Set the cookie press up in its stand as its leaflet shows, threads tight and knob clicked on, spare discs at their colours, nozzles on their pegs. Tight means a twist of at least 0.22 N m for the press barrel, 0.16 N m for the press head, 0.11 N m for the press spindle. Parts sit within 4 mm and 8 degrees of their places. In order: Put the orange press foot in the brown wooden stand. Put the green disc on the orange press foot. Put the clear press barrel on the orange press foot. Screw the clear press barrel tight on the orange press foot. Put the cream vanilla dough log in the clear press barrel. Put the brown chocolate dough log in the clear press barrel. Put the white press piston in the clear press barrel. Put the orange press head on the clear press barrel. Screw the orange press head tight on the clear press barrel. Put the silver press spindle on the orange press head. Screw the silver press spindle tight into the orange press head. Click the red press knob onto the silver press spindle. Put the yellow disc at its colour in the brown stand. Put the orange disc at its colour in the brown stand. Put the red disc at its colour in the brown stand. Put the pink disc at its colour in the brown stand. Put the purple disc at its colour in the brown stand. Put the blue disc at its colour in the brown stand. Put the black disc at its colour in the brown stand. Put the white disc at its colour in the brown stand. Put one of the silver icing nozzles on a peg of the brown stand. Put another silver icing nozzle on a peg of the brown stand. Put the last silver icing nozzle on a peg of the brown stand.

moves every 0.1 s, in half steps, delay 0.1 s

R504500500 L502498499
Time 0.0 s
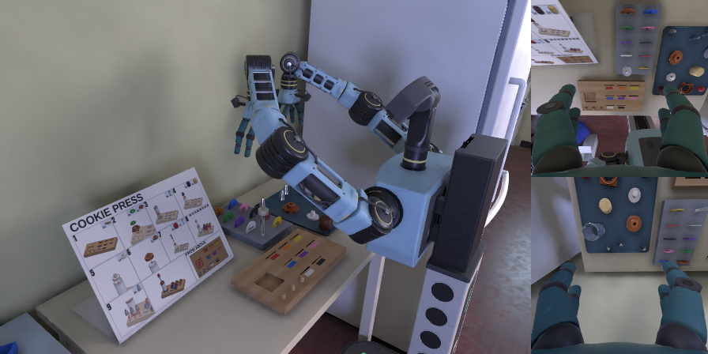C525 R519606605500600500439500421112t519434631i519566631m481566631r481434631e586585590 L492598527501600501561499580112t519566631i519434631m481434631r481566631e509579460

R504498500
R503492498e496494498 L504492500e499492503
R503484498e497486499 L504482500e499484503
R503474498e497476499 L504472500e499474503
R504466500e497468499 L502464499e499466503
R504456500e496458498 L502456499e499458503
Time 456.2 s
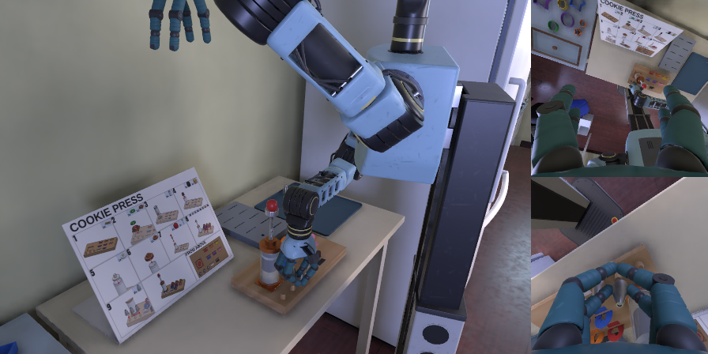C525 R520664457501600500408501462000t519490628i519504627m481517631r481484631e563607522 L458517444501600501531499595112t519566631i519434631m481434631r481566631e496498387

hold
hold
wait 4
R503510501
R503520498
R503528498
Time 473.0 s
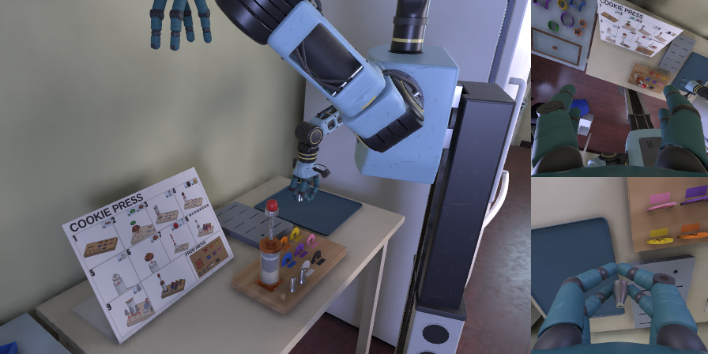C525 R533651545500600500428501431000t519491628i519504627m481517631r481484631e593564582 L458517444501600501531499595112t519566631i519434631m481434631r481566631e496498387

R511474368500518500500
R509476367498518501500
R508478365498518501500
R502480364500518500500
R497482363499520498500
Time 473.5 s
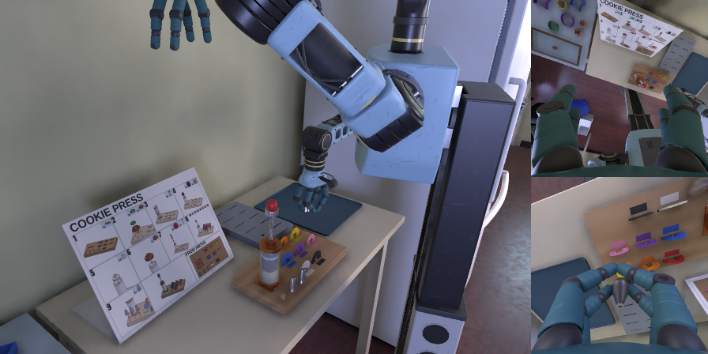C525 R535645516500600500419500441000t519491628i519504627m481517631r481484631e586582573 L458517444501600501531499595112t519566631i519434631m481434631r481566631e496498387

R490486360500520500500
R486490360500520500500
R483490360500520500500
R479492362498518501500
R474498365498518501500
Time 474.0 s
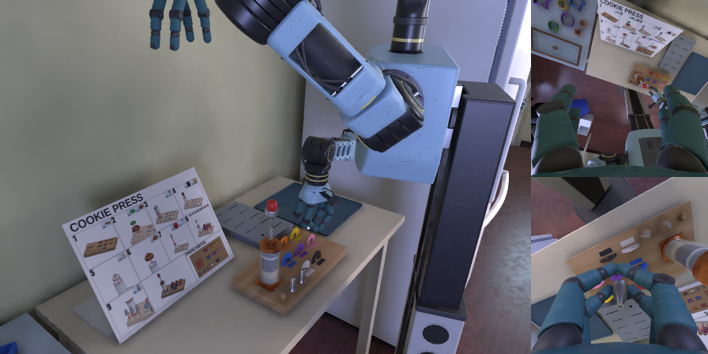C525 R533643486501600501411501454000t519491628i519504627m481517631r481484631e573602549 L458517444501600501531499595112t519566631i519434631m481434631r481566631e496498387

R469508371498516501500
R460520379498516501500
R449534388497514502500
R441552410497514502500
R440566434497510502500
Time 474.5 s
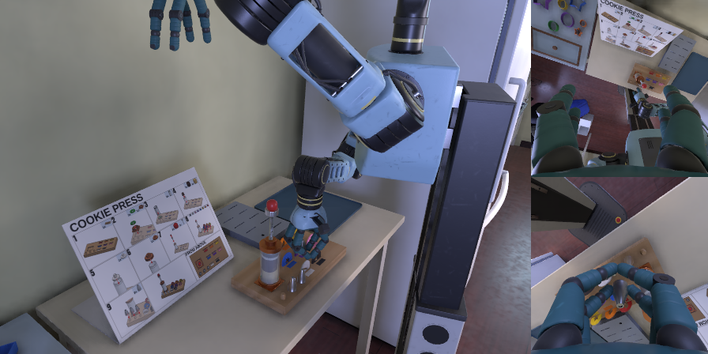C525 R524646457501600501406502466000t519491628i519504627m481517631r481484631e562607522 L458517444501600501531499595112t519566631i519434631m481434631r481566631e496498387

R452576461497508502500
R467576481e483492480
R482564495e486494497
R491546501e486496504
R495528503e486496508
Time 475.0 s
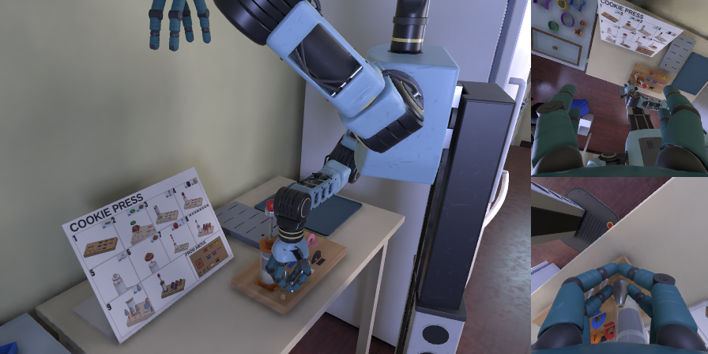C525 R515661447501600501404502471000t519491628i519504627m481517631r481484631e557604511 L458517444501600501531499595112t519566631i519434631m481434631r481566631e496498387

Re486496508
R499504503
hold
hold
hold
